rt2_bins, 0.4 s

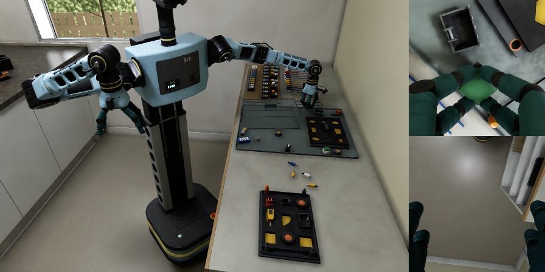R 329 -333 390, 0 0 -100, 57 82 0, 112, tips 19 -66 131, 19 66 131, -19 66 131, -19 -66 131. L 234 726 49, 1 0 -100, 11 -99 0, 1, tips 19 9 129, 19 -8 130, -19 -8 129, -19 10 129. Base. Camera 1119 -525 881, -69 43 -58, 56 83 -5

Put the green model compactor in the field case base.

0 128 128 128 128 128 128 0 128 128 128 128 128 128 128 128 128 128 128 128 129 128 174 128 128 128 255 128 126 127 128 132 126 128 132 126 128 124 126 128 128 128
